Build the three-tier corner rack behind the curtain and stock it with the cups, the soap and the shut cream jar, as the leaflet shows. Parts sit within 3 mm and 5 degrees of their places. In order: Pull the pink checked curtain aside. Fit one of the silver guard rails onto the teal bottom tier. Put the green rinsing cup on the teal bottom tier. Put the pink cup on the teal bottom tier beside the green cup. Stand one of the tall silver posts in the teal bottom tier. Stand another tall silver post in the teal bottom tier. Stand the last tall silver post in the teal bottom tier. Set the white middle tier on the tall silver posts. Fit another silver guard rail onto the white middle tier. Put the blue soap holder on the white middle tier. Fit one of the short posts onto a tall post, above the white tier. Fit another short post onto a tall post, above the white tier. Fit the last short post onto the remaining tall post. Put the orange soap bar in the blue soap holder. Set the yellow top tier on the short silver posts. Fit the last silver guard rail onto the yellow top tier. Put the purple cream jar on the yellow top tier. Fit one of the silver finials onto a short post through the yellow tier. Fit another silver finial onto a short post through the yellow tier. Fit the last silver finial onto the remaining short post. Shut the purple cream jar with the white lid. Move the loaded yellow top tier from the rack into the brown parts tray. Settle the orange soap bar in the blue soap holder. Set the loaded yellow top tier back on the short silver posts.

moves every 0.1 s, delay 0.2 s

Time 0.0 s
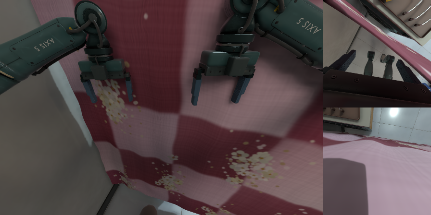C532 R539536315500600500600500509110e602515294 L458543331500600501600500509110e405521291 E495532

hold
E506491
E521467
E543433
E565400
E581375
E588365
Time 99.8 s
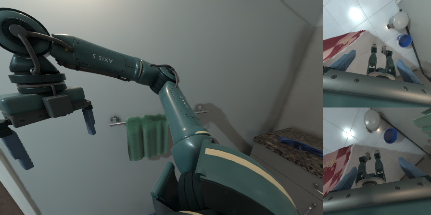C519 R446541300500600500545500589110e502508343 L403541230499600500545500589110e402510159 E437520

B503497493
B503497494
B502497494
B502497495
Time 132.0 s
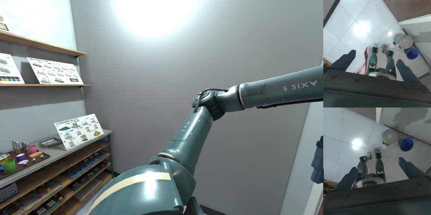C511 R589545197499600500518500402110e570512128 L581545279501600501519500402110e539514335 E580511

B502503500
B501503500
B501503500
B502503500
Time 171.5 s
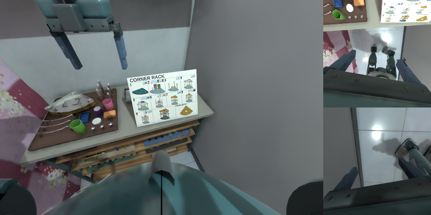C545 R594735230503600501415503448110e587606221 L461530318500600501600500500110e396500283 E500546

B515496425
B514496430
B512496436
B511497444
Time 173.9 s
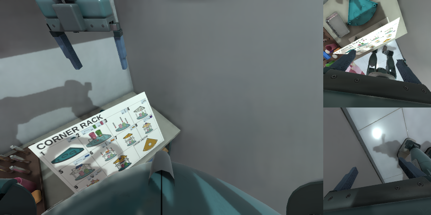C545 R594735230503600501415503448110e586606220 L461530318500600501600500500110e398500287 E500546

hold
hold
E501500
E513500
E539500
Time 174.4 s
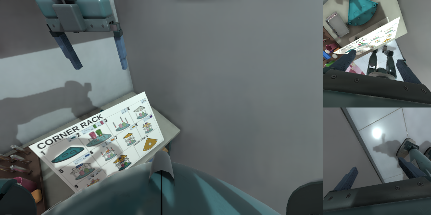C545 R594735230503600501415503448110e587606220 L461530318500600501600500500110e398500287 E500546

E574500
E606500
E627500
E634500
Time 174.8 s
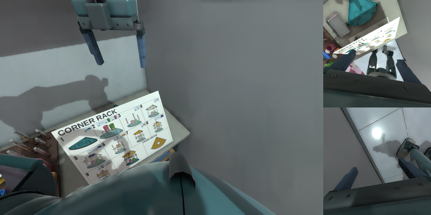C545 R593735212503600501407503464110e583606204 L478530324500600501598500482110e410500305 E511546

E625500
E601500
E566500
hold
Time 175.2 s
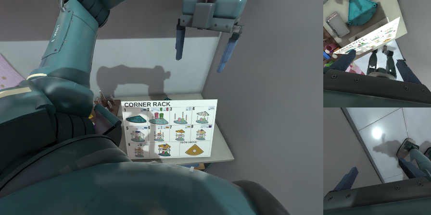C545 R570735167503600499402503518110e558606164 L531530322500600501575500434110e463500340 E542546

hold
hold
hold
hold
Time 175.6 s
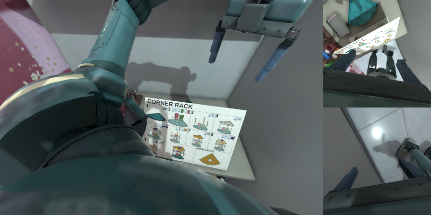C545 R559735156503600498406503534110e547606156 L546530315500600501563500422110e482500345 E552546

hold
L499505507500498500500e494499500
L499511515500495500500e489499501
L500517526500492500500e488504504
L503521533500489500500
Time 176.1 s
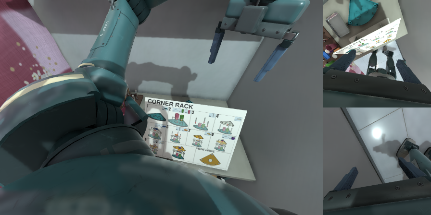C545 R559735156503600498406503535110e546605155 L546531317500600501564500423110e481499345 E552546

L504524537500488500500
L503524537500488500500
L500524536500488500500
L498524536500488500500
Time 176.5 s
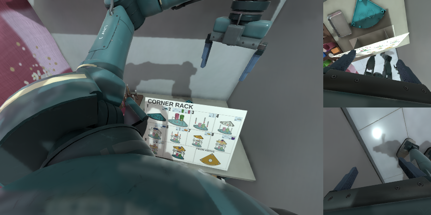C545 R559735156503600498406503535110e546606155 L547540331500600501575500434110e477503348 E552546

L498525536501489499500
L499526534501489499500
L500527532500488500500
L501527529500488500500e498509503
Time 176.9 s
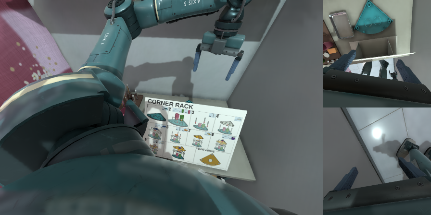C545 R559735156503600498406503535110e546606155 L546551346500600501585500448110e474510350 E552546

L500530526501489500500e498509503
L498533522501491500500e497511503
L498536519500492500500e497516504
L497538518500491500500e497519504
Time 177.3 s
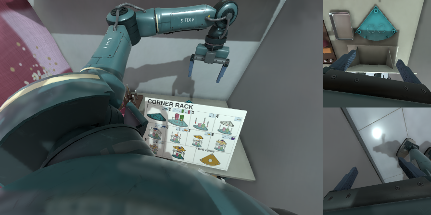C545 R559735156503600498406503535110e547606156 L546564358500600501593501463110e473515352 E552546

L497540515500491499500
L496540514500492499500
L495540513500492500500
L494540512500492500500
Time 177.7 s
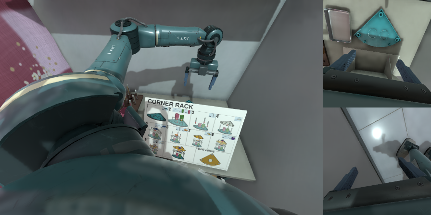C545 R559735156503600498406503534110e546606155 L545580365500600500597500475110e472522354 E552546

L495534510501493500500
L497524507501495500500
L499512504
hold
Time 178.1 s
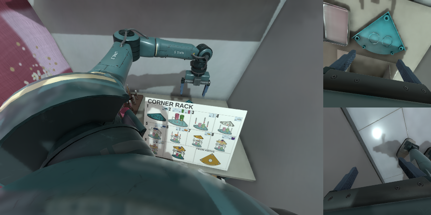C545 R559735156503600498406503535110e546606155 L543595369500600501599500485110e471528355 E552546

hold
hold
hold
L492498501500498500500
L482495502500496500500
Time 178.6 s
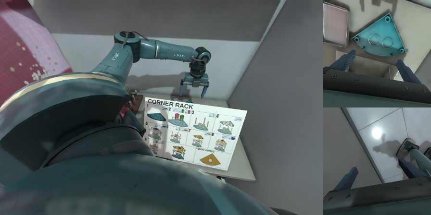C545 R559735156503600498406503535110e546606155 L543597370500600501599500486110e471530355 E552546

L470491504500494500500
L461489506499492500500
L457488506499491500500
L458488506500491500500
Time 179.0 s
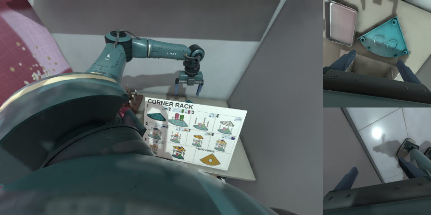C545 R559735156503600498406503535110e546606155 L534594371500600501600500493110e464529355 E552546

L459488506500491500500
L459488506500491500500
L458489504499491500500
L458490501499491500500
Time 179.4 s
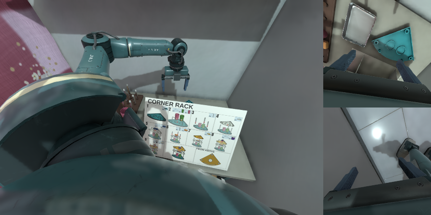C545 R559735156503600498406503535110e546606155 L516589374501600501600499507110e447530352 E552546

L458493499500491501500
L459495498500491501500
L459495497500490500500
L459495496500488500500
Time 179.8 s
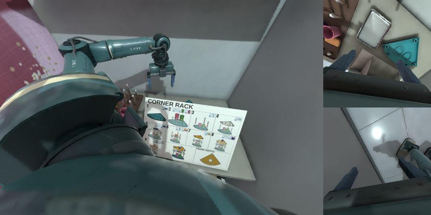C545 R559735156503600498406503535110e546606155 L498586374500600501598500520110e431533345 E552546

L458496494500487501500
L459498492499488501500e473516475
L458501489499488500500e474519472
L458502488500488500500e474518469
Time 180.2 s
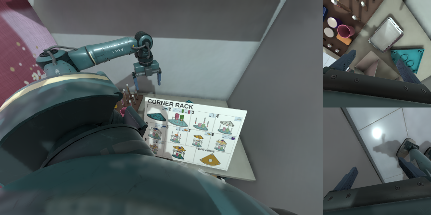C545 R559735156503600498406503535110e546606155 L481584372500600501593500536110e418537336 E552546

L458503486500488501500
L458503486499488501500e477505466
Re500500501 L458503487499487500500e477496465
L457502489500487500500e479489464
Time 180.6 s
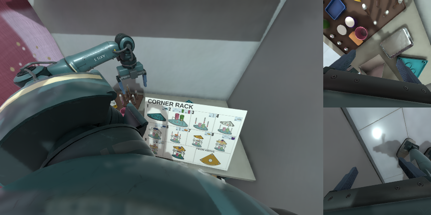C545 R559735156503600498406503535110e546606155 L463585367500600501585500552110e407545323 E552546

L457501489500488501500e482490464
Re500500499 L460500490500489500500
L467500491500490500500
L475500494500493500500e493494480
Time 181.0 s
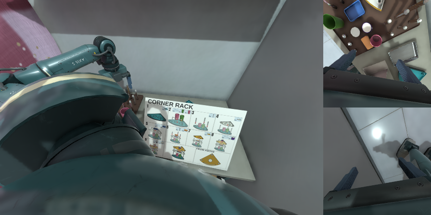C545 R559735156503600498406503534110e547606156 L445586362500600500574500567110e398542308 E552546

L487500497500496501500
L496500499
hold
hold
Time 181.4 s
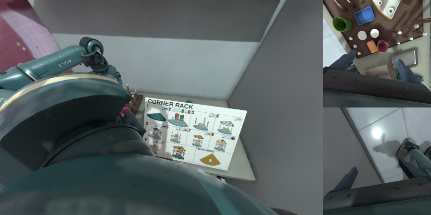C545 R559735156503600498406503535110e547606156 L436585360500600500568500573110e395541299 E552546

L491503498500498500500
L480505497500495500500
L467507496500492500500
L460508495500490500500e496503477
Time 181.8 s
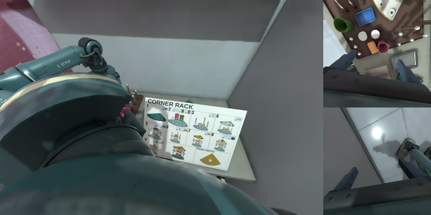C545 R559735156503600498406503535110e546606155 L434586359500600500566500575110e394541298 E552546

L457510494500488500500e496504477
L456511494500488500500e497504479
Re500500499 L456511495500488500500e498503482
L456510495500488500500e499502486
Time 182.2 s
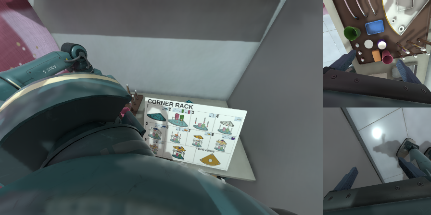C545 R559735156503600498406503535110e547606156 L417590357500600500554500584110e392541288 E552546

L456511496500488501500e500502488
L456512495500489501500e500503491
L457512494500489500500e500503493
L457511494500488500500e500503494
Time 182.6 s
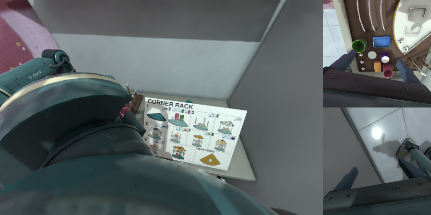C545 R559735156503600498406503534110e547606156 L398595355500600500539500592110e392543282 E552546

L457512494500488501500e500503497
L458512494500489501500e500504500
L466510495500491501500
L477506496500493500500
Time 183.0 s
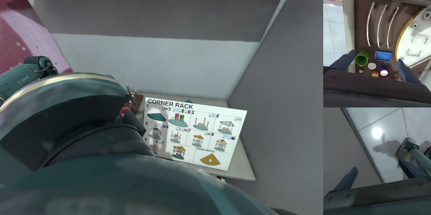C545 R559735156503600498406503535110e547606155 L380599353500600500522500597110e392544280 E552546

L489503498
L496501500
hold
hold
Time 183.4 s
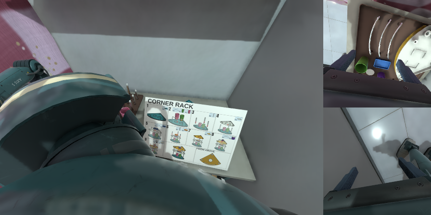C545 R559734156503600498406503535110e546605155 L372601351500600500514500599110e392544280 E552546

L499507498500499501460
L497515495500499501460
L495525491500499500460
L493530489501499500460e503515492
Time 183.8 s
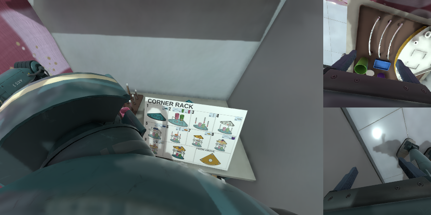C545 R559735156503600498406503535110e546605155 L371603351499600500514501599102e392545280 E552546

L492533487501498500460e502513492
L492533488500498500460e501503495
L493526490500499501462e499497498
L495517493e499497499
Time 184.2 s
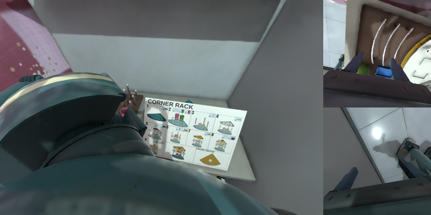C545 R559735156503600498406503535110e547606156 L368617346499600500512500599066e393550277 E552546

L498509496
hold
hold
hold
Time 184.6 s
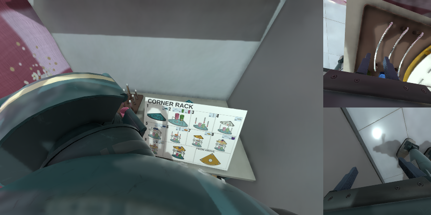C545 R559735156503600498406503535110e546605155 L367623344499600500511500599032e393549276 E552546

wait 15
L500505500
L499512500e500499505
L499519500500499499500e500498508
L499522500e500499509
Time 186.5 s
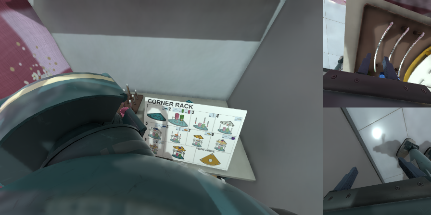C545 R559735156503600498406503535110e546606155 L366624344499600500511500599032e393549277 E552546

L500520500e500501508
L499514499e500501506
L499507499e500500503
hold
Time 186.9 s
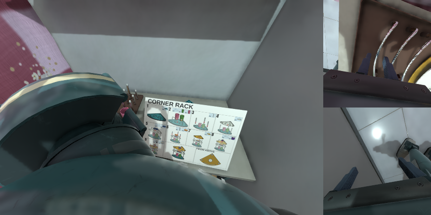C545 R559735156503600498406503535110e547606155 L366633344500600500510500599032e393549280 E552546

hold
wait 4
L499500499
hold
hold
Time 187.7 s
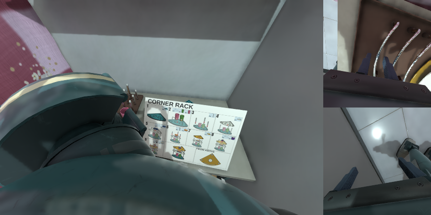C545 R559735156503600498406503535110e547606155 L366634344499600500510500599032e393549281 E552546

hold
L500500500500501500467
Le499495503
L500500500500501500500
L500500501
hold
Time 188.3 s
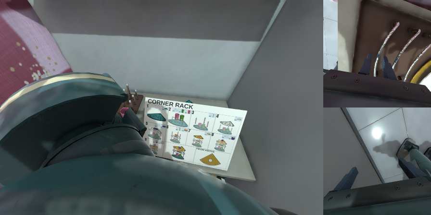C545 R559735156503600498406503535110e547606155 L366634343500600500511500599023e393549281 E552546

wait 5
L501500501
hold
hold
hold
